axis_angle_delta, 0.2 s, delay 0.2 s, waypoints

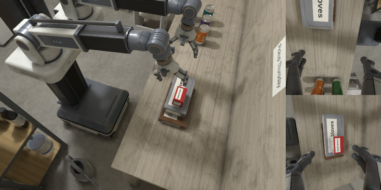R 697 -151 1124, 29 14 -95, 96 -1 29, 95, tips 0 -56 146, 12 55 147, -12 56 147. L 687 79 1076, 0 0 -100, -100 1 0, 126, tips 0 79 143, 12 -78 144, -12 -78 144. Camera 737 -637 1806, -17 47 -87, 94 34 0

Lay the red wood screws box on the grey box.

done
